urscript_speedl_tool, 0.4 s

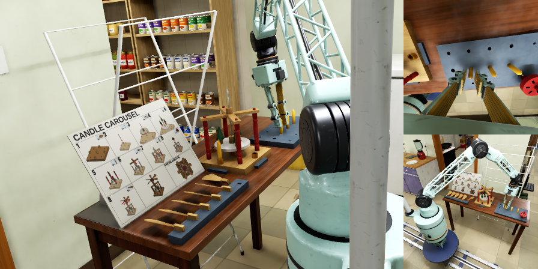R 272 503 1603, 13 98 -16, 75 0 66, 28. Base. Camera 579, -3 31 95, 99 11 0

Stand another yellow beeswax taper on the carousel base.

speedl(in_tool([0.000, 0.000, 0.000, 0.00, 0.00, 0.00]), a=5)
rq_move(253)
set_base([0.000, 0.000, 0.000])
